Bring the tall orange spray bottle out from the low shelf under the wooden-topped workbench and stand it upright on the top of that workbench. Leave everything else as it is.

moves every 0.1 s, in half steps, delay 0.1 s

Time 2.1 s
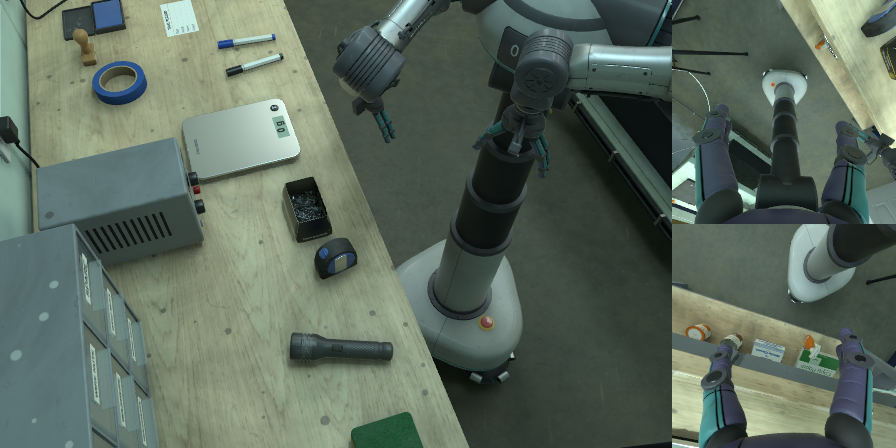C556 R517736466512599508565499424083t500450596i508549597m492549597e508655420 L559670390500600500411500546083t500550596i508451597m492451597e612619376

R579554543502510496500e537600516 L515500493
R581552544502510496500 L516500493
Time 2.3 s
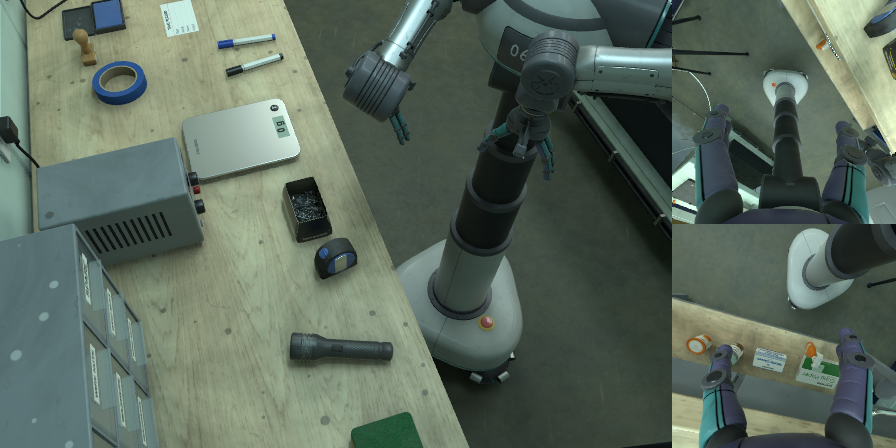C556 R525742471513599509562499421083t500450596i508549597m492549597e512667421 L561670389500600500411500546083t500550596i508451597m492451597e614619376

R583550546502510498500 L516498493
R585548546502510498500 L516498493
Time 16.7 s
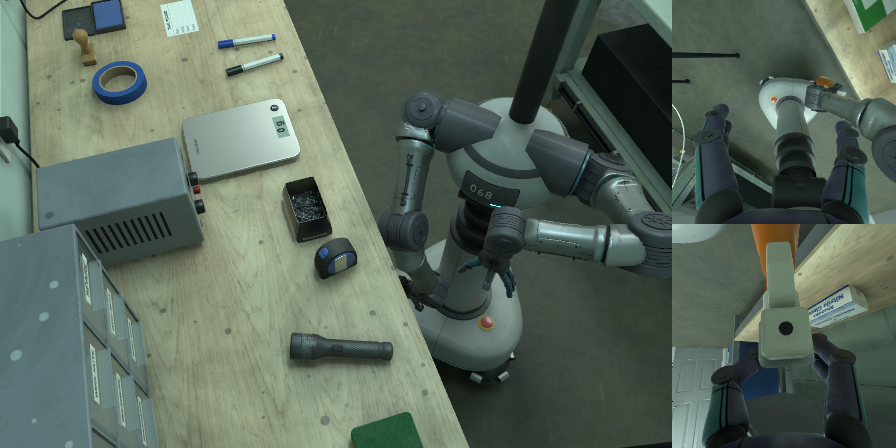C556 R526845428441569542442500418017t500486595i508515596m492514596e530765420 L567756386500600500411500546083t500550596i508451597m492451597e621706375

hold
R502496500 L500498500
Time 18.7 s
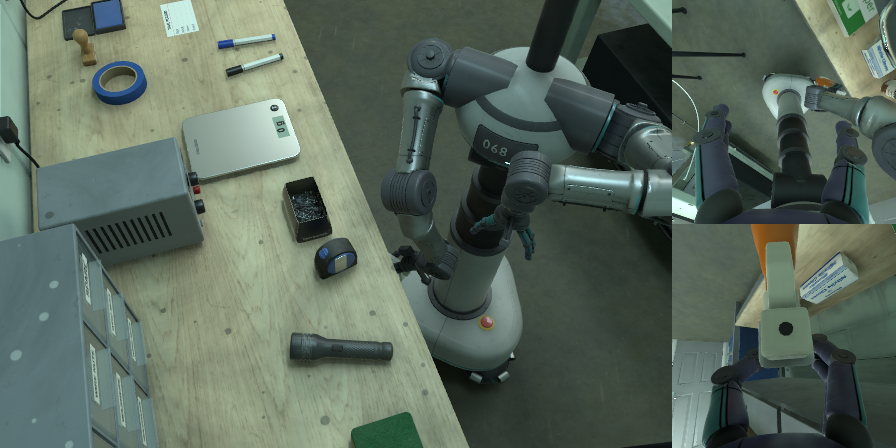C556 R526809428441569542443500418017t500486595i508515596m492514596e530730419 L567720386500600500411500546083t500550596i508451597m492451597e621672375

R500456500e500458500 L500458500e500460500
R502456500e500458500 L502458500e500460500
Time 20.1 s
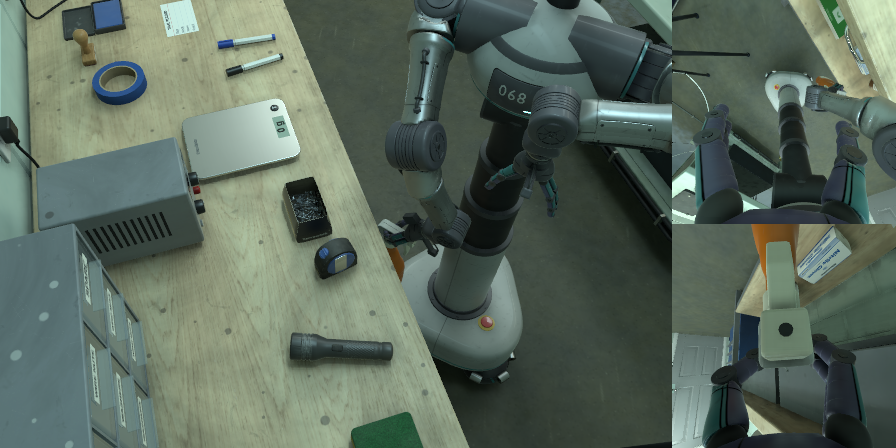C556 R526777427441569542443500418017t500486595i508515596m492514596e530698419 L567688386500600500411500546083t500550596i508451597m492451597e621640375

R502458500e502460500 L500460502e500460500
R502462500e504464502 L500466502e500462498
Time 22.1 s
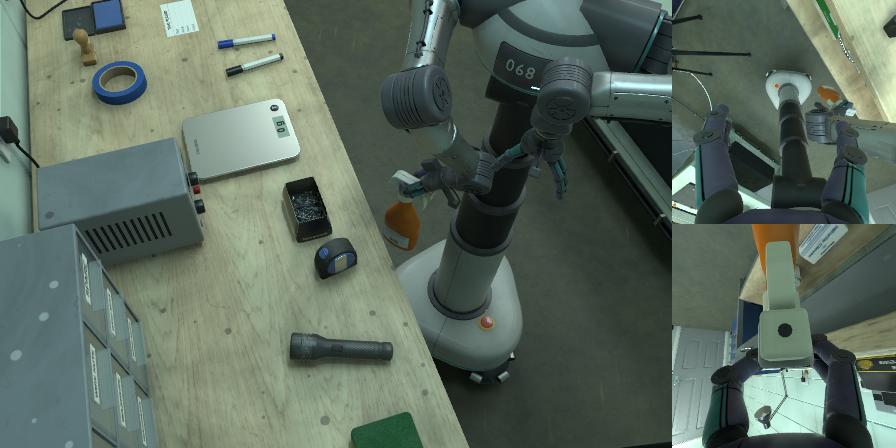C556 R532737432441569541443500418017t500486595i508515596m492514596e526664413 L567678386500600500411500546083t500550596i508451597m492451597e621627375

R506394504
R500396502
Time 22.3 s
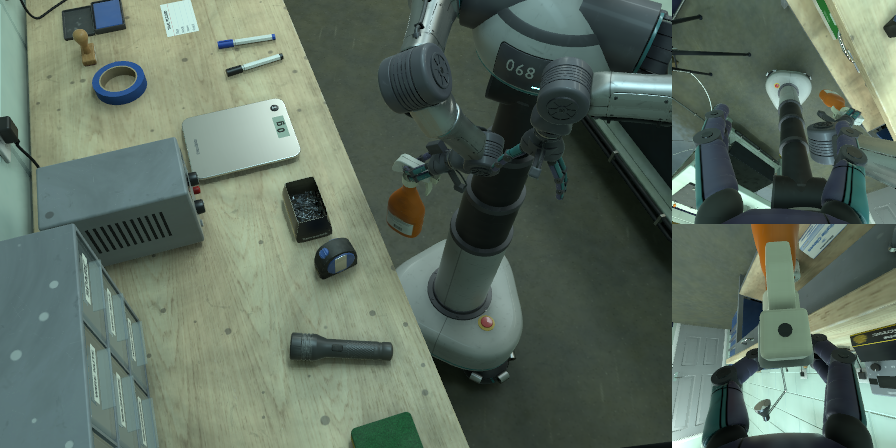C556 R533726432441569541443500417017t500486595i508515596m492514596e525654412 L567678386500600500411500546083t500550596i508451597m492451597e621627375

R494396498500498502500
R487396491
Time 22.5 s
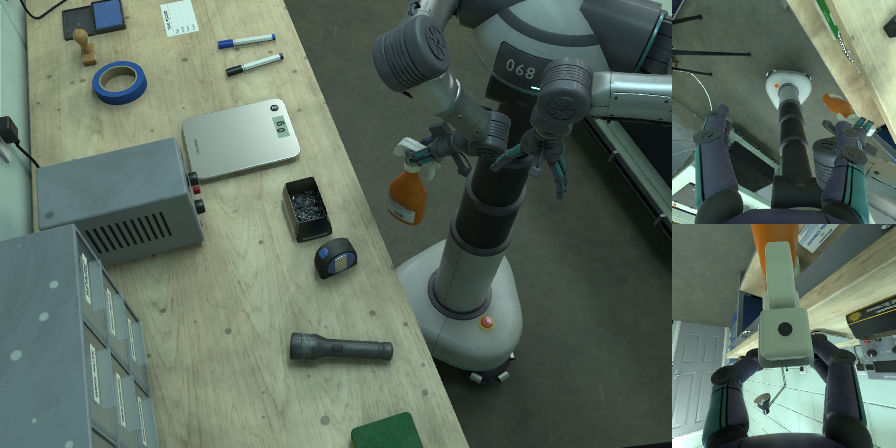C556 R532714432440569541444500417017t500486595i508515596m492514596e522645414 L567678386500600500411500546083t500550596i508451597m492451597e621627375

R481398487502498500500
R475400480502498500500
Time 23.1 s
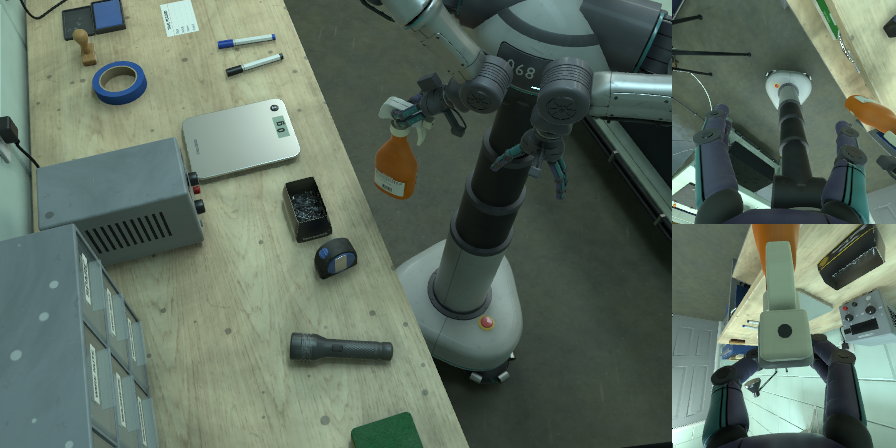C556 R522682425439569539447500415017t500486595i508515596m492514596e512621431 L567678386500600500411500546083t500550596i508451597m492451597e621627375

R437430456500496500500e505458548
R431440451500494500500e510468535
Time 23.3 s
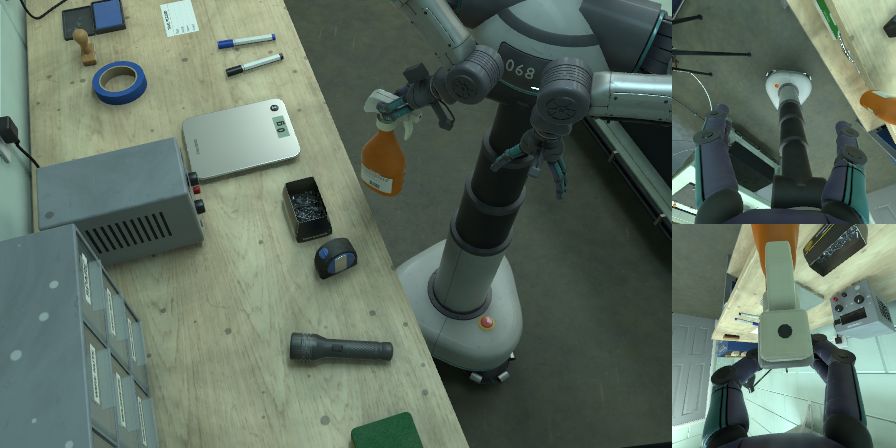C556 R515674421438569538448500415017t500486595i508515596m492514596e510616437 L567678386500600500411500546083t500550596i508451597m492451597e621627375

R425450449500492502500e503486518
R422460445500492502500e492504505
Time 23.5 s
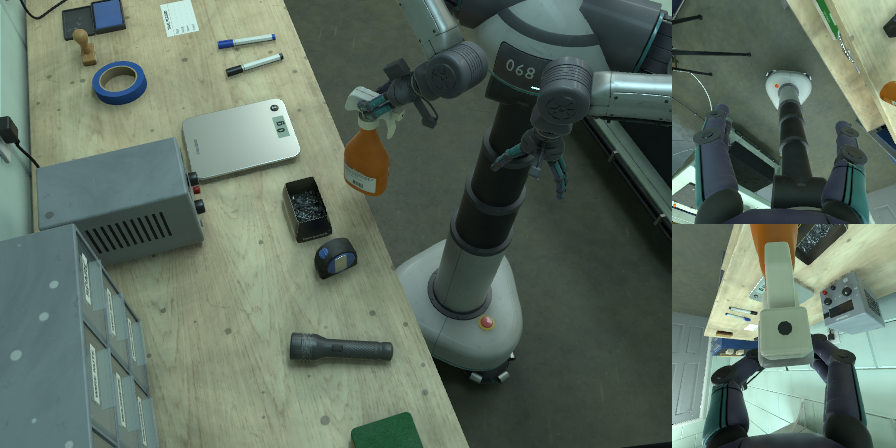C556 R507668415438569536450500414017t500486595i508515596m492514596e511612442 L567678386500600500411500546083t500550596i508451597m492451597e621627375

R420470445500494500500e486514493
R418480442500492500500
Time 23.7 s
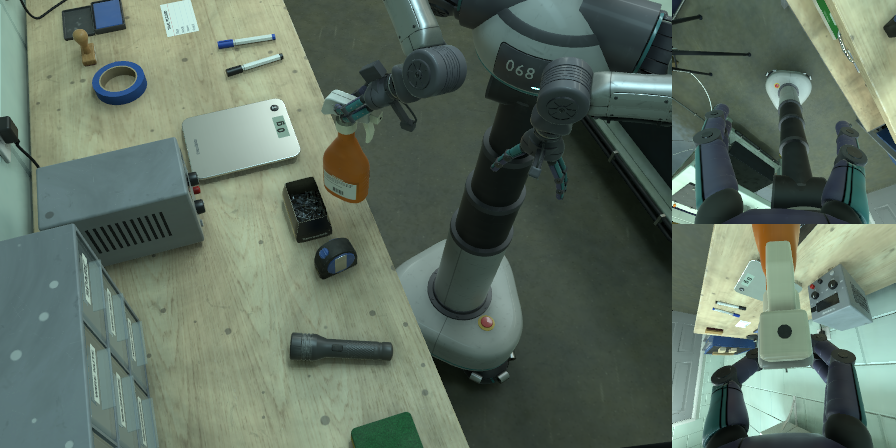C556 R498664409437569535452500412017t500486595i508515596m492514596e510612443 L567678386500600500411500546083t500550596i508451597m492451597e621627375

R416490442500492500500
R416500442500492502500
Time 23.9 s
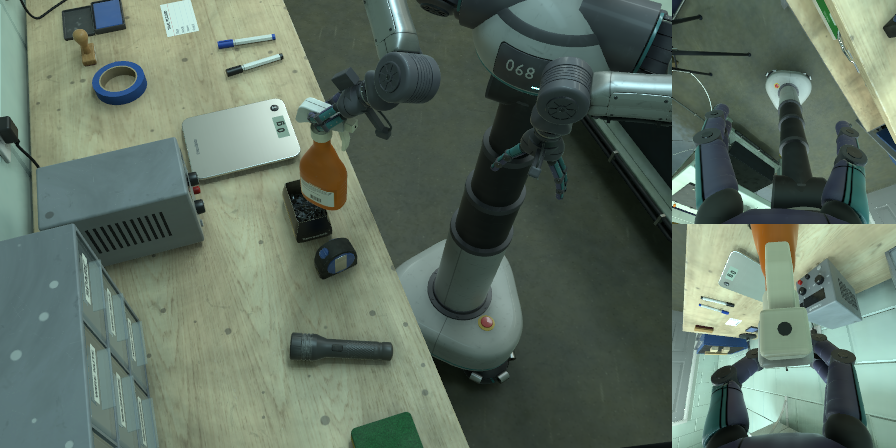C556 R489663402436569533454500411017t500486595i508515596m492514596e508614441 L566678386500600500411500546083t500550596i508451597m492451597e621627375

R416510444500490502500
R417522446500488500500
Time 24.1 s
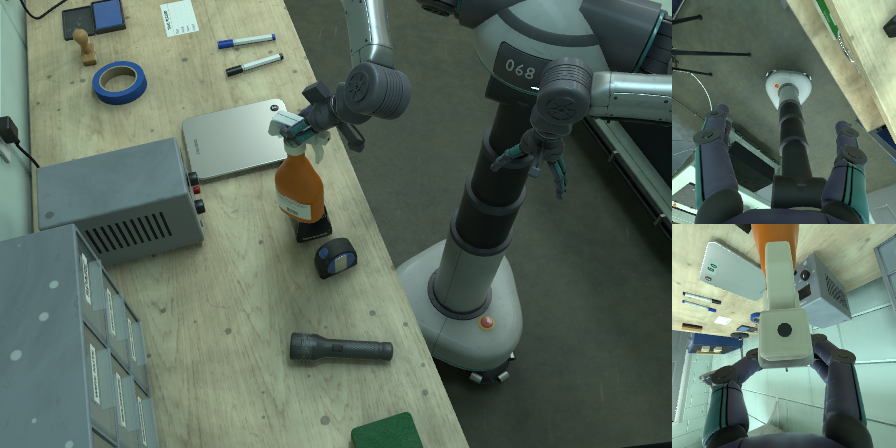C556 R479663396435569531457500410017t500486595i508515596m492514596e507618438 L566678386500600500411500546083t500550596i508451597m492451597e621627375

R423534451500488500500t500532477i500468478m500469479
R433544457500488502500
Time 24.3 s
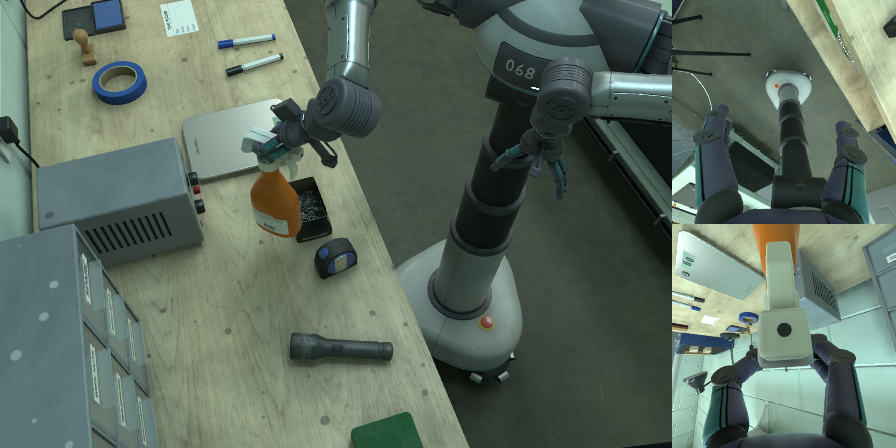C556 R470666391434569529460500408017t500486595i508515596m492514596e506624433 L566678386500600500411500546083t500550596i508451597m492451597e621627375

R446550468500490502500
R465552480500490500500
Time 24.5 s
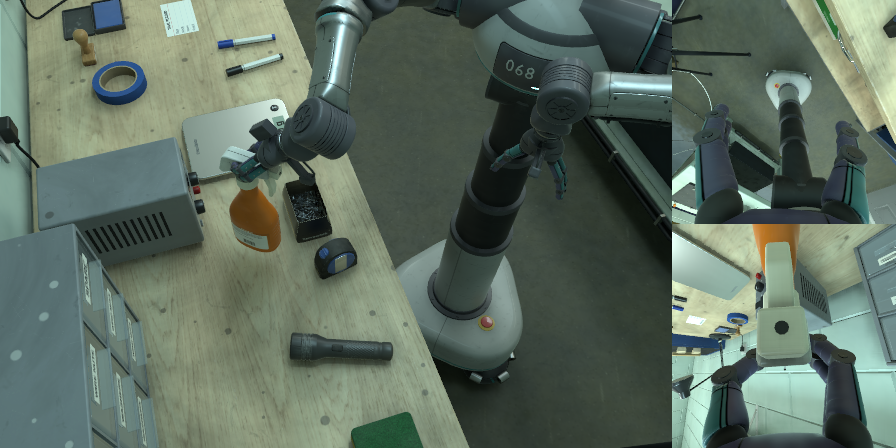C556 R462671386432569526464500407017t500486595i508514596m492514596e505631429 L566678386500600500411500546083t500550596i508451597m492451597e621627375

R481550489500490500500
R490542495
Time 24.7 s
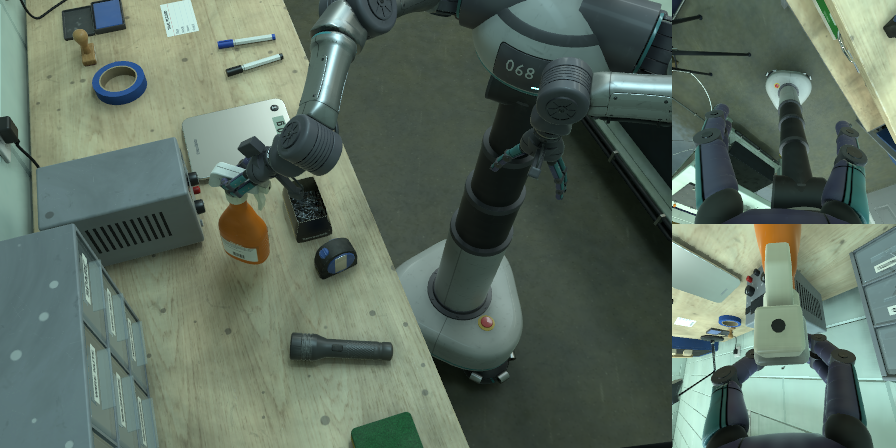C556 R459677385432569524467500406017t500485595i508514596m492514596e504636427 L566678386500600500411500546083t500550596i508451597m492451597e621627375

R498534500498496500500
R502526500
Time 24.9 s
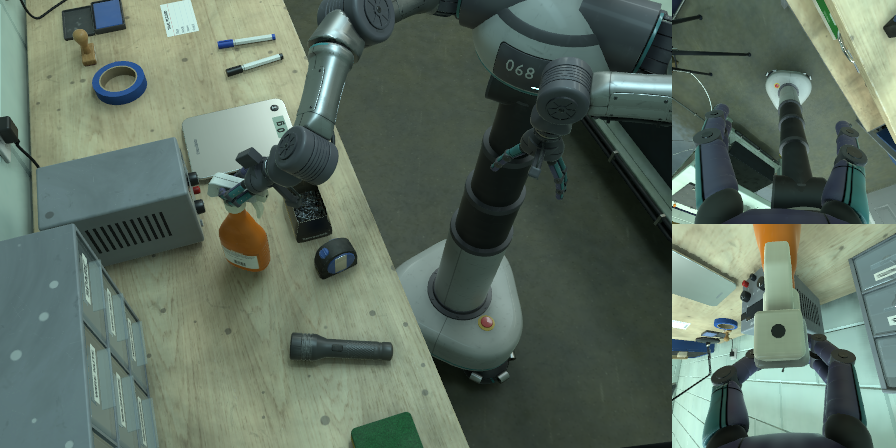C556 R458682384431569523469500405017t500485595i508514596m492514596e504639426 L566678386500600500411500546083t500550596i508451597m492451597e621627375

R502518500
R502512500
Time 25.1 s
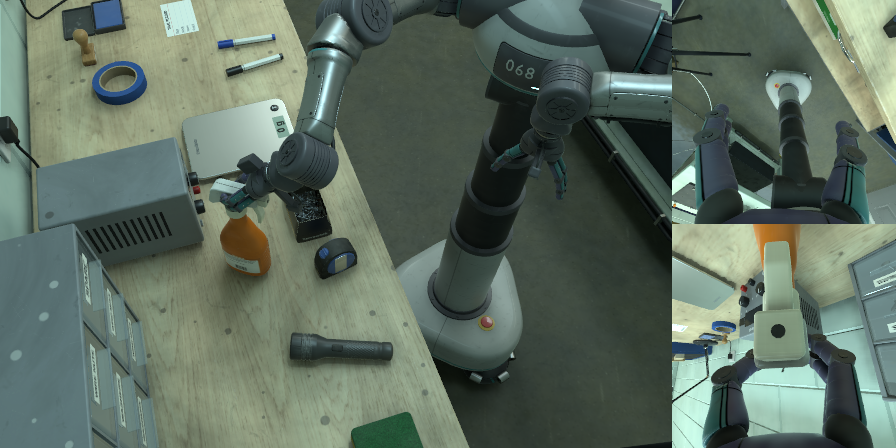C556 R458685384431569522469500405017t500485595i508514596m492514596e503640426 L566678386500600500411500546083t500550596i508451597m492451597e621627375

R502508500
R502506500
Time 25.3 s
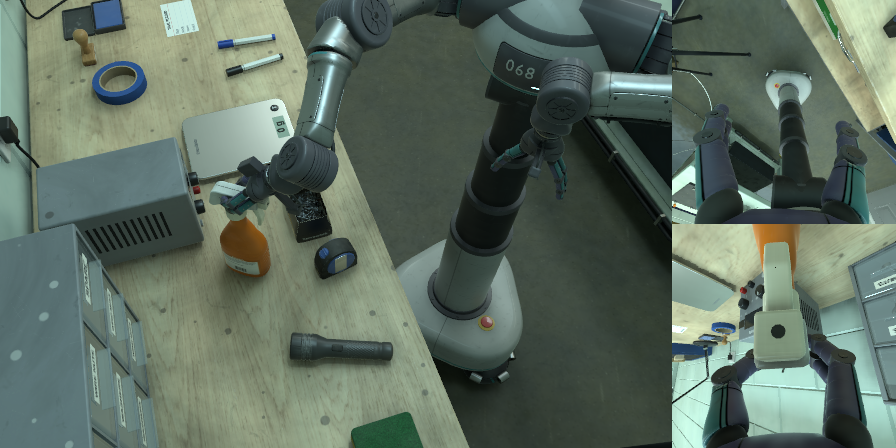C556 R458686384431569522469500405017t500485595i508514596m492514596e503641426 L567678386500600500411500546083t500550596i508451597m492451597e621627375

R502508500t500533476i500470480m500470480
hold
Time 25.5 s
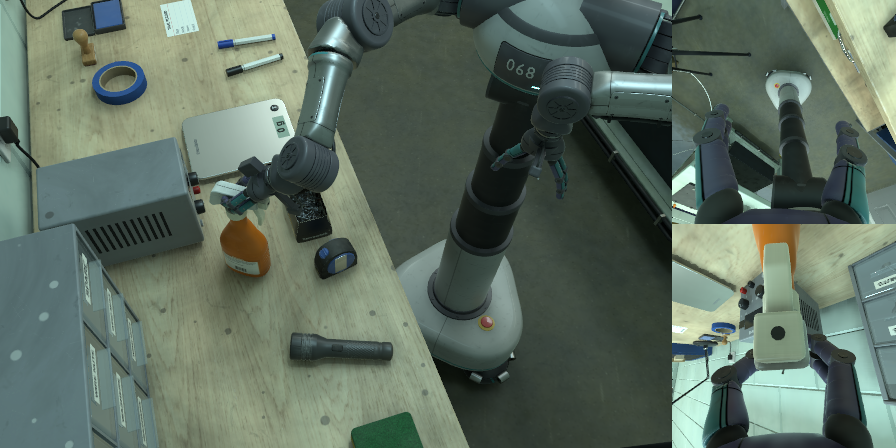C556 R458686384431569522469499405017t500485595i508514596m492514596e503641426 L567678386500600500411500546083t500550596i508451597m492451597e621627375

hold
R500510500t500524487i500478489m500478489
Rt500506498i500494498m500494498
Rt500499500i500500501m500500501
Ri500501500m500501500
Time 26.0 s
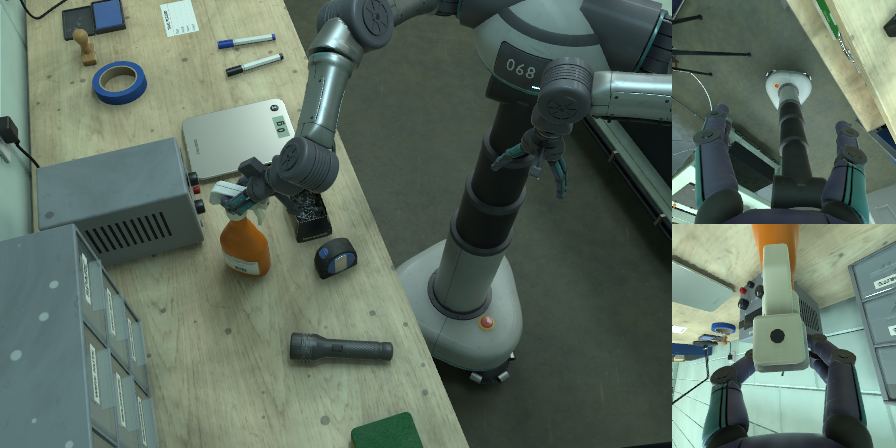C556 R458686384430568522469499405018t500484595i508514596m492514596e503641426 L567678386500600500411500546083t500550596i508451597m492451597e621627375

hold
Rt500500499i500500499m500500499
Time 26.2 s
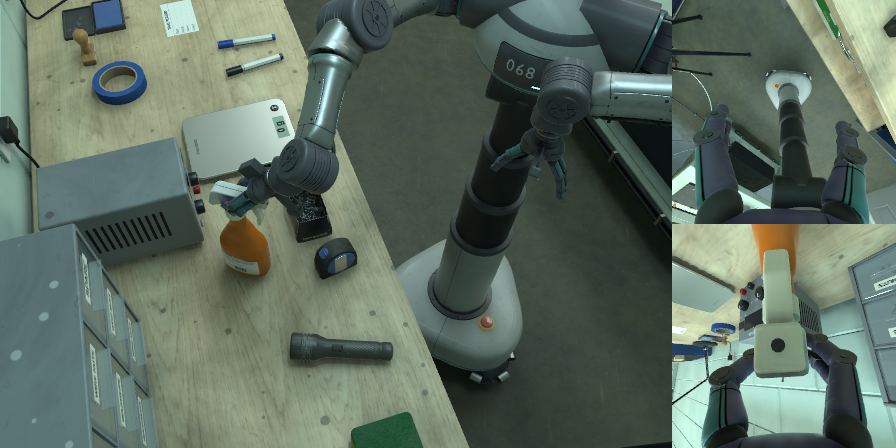C556 R458687384431569522469499405022t500483596i508516597m492515597e503642426 L567678386500600500411500546083t500550596i508451597m492451597e621627375

R502500502t500497500i500503500m500503500
Rt500493500i500507500m500508500
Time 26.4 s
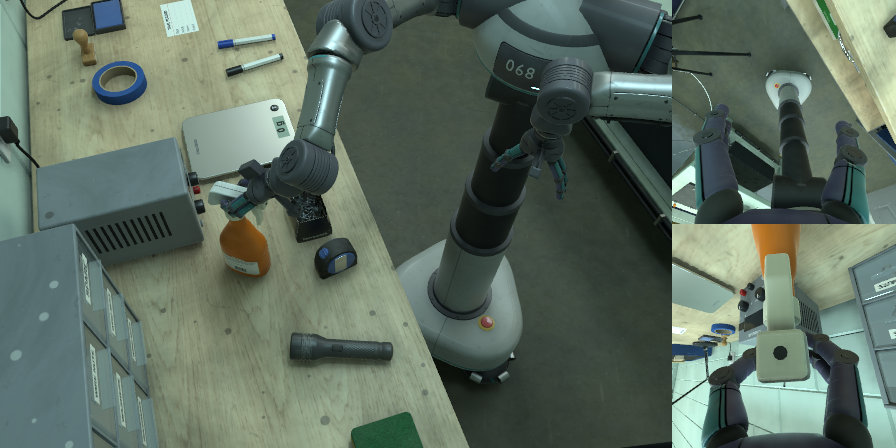C556 R458687384431569522469500405022t500483595i508517596m492516596e503642426 L567678386500600500411500546083t500550596i508451597m492451597e621627375

Ri500507500
Rm500505500
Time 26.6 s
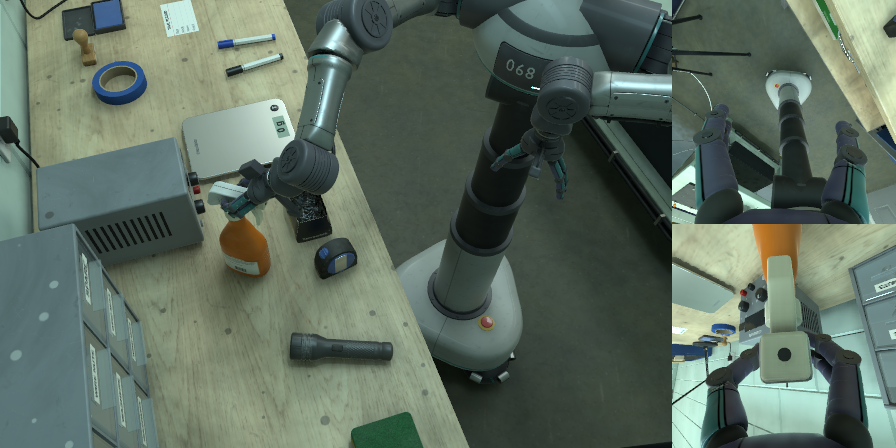C556 R458687384431569522469500405028t500480595i508519596m492519596e503642426 L567678386500600500411500546083t500550596i508451597m492451597e621627375

hold
hold
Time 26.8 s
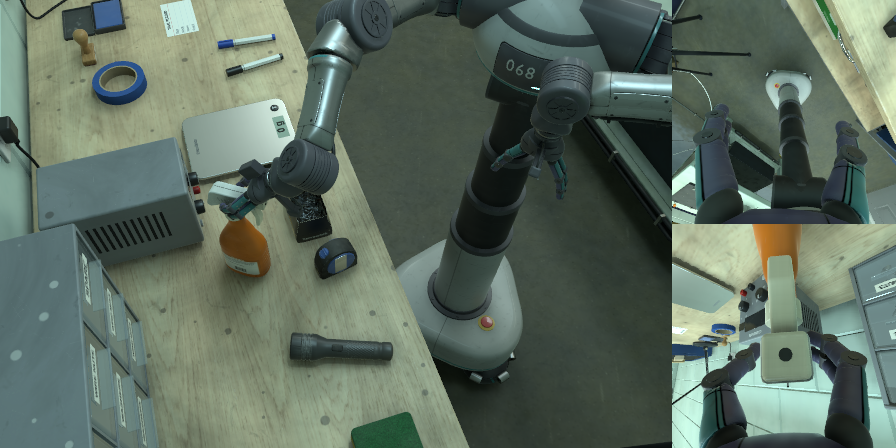C556 R458687384431569522469500405036t500476595i508523596m492523596e503642426 L567678386500600500411500546083t500550596i508451597m492451597e621627375

R504496500t500497501i500502501m500502501
R512486497t500494501i500506501m500506501
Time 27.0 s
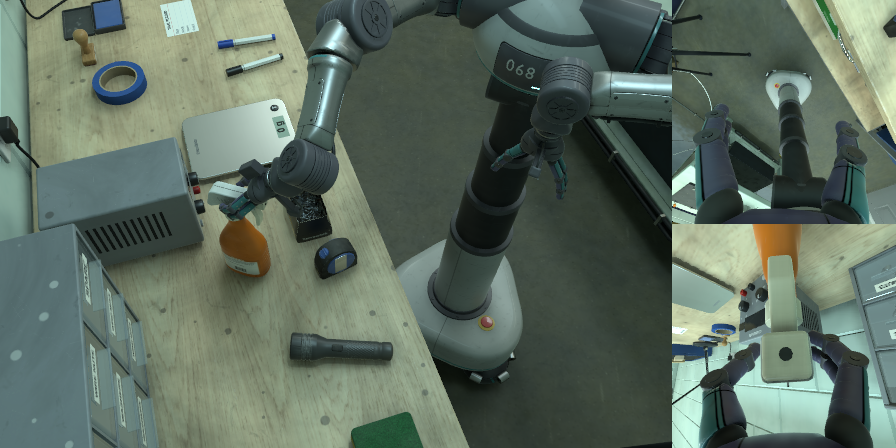C556 R458687384431569522469500405037t500476595i508524596m492524596e503642426 L567678386500600500411500546083t500550596i508451597m492451597e621627375

R527472492t500491500i500509500m500509500
R545454485t500489500i500510500m500511500
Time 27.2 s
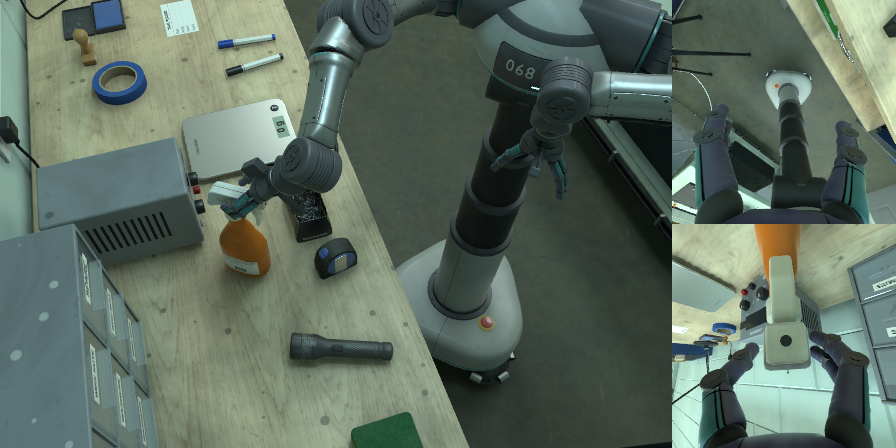C556 R460685384431569522469500405044t500472596i508527597m492527597e503641426 L567678386500600500411500546083t500550596i508451597m492451597e621627375

R557438482t500489500i500511500m500511500
R563432480t500489500i500512500m500512500
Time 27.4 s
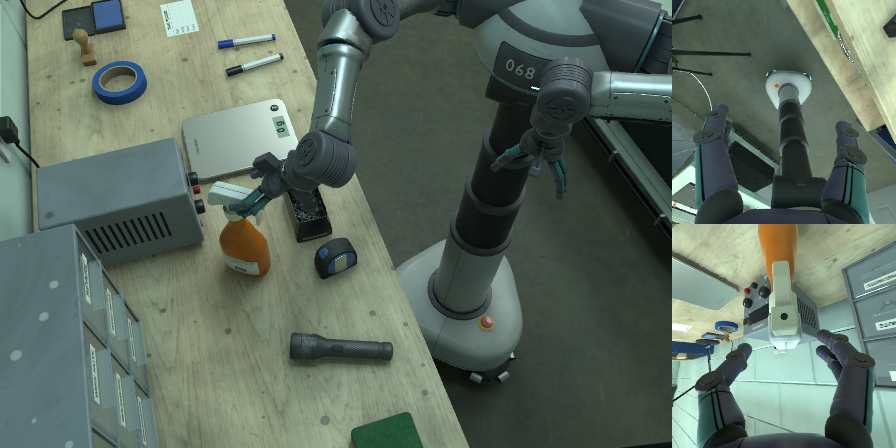C556 R465679382431569522470500405057t500465596i508534597m492534597e505638425 L567678386500600500411500546083t500550596i508451597m492451597e621627375

R561436482t500489500i500512500m500511500
R549448485t500490499i500510499m500510499
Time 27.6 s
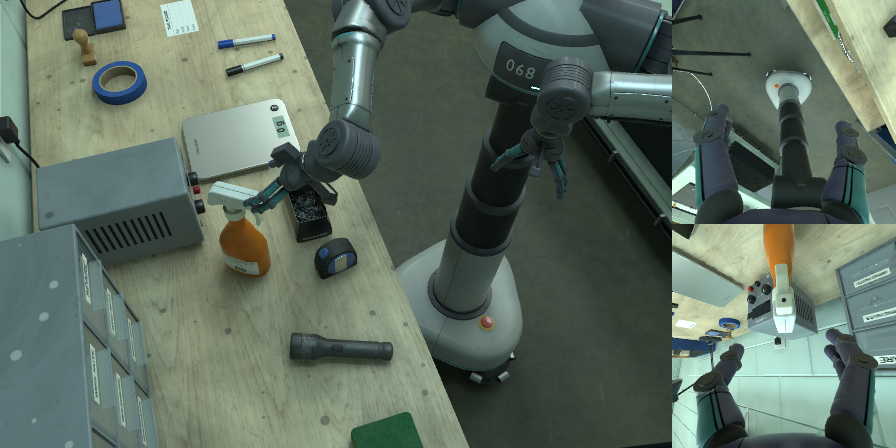C556 R473672379431569522470500405071t500459596i508541597m492541597e509633425 L567678386500600500411500546083t500550596i508451597m492451597e621627375

R533464490
R516482495t500497500
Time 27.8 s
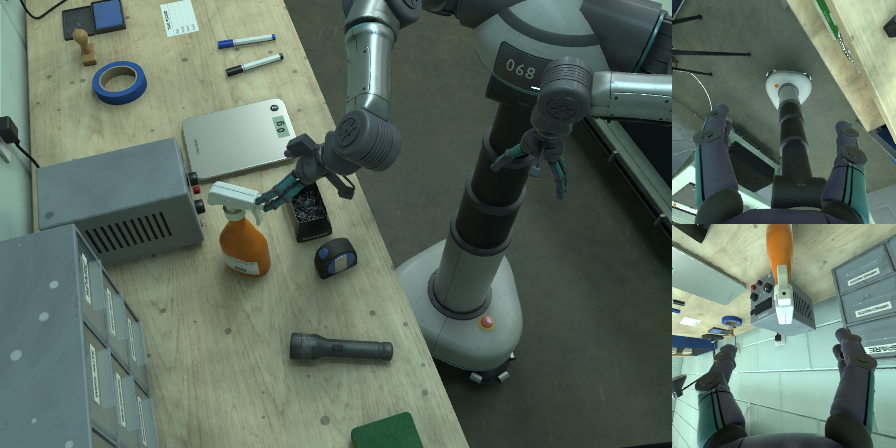C556 R477667378431569522470500405083t500452596i508548597m492547597e512631424 L567678386500600500411500546083t500550596i508451597m492451597e621627375

Ri500501500m500501500
hold
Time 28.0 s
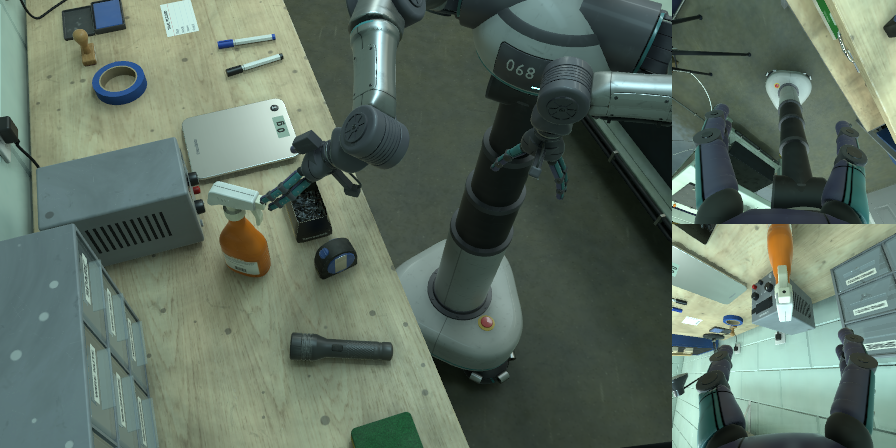C556 R479665378431569522469500405083t500450596i508549596m492549597e513630423 L567678386500600500411500546083t500550596i508451597m492451597e621627375

hold
hold
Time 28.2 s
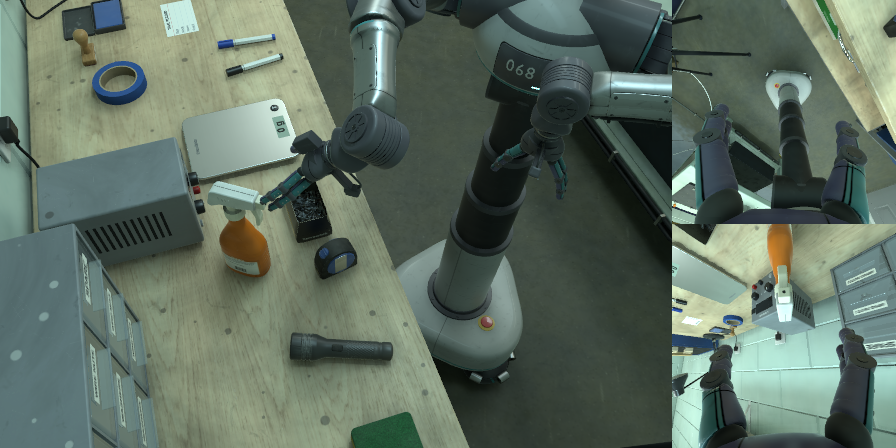C556 R479665378431569522469500405083t500450596i508549597m492549597e513630423 L567678386500600500411500546083t500550596i508451597m492451597e621627375

hold
hold
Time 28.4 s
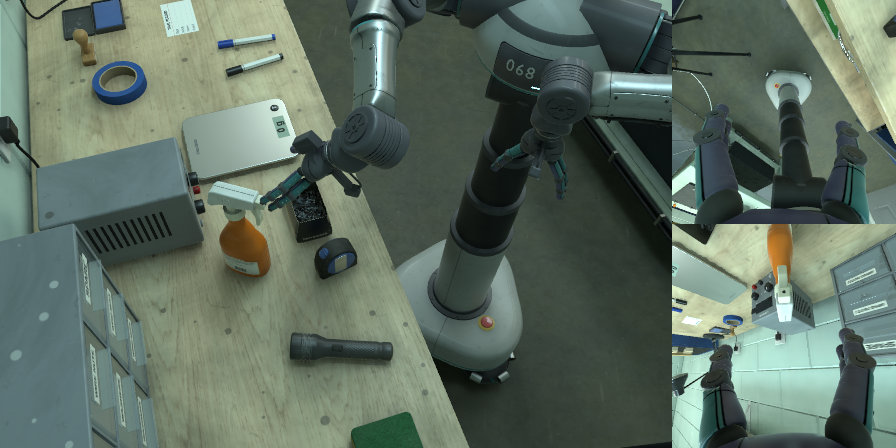C556 R479666378431569522469500405083t500450596i508549597m492549597e513630423 L567678386500600500411500546083t500550596i508451597m492451597e621627375

hold
hold
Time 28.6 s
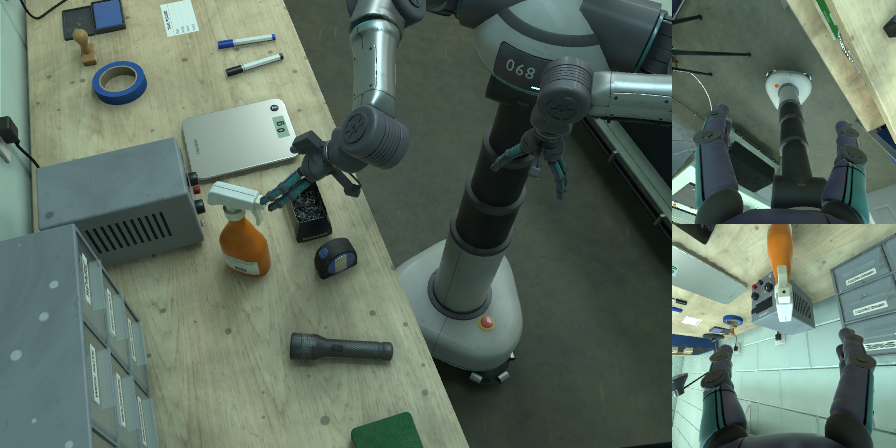C556 R479666378431569522469500405083t500450596i508549597m492549597e513630423 L567678386500600500411500546083t500550596i508451597m492451597e621627375

hold
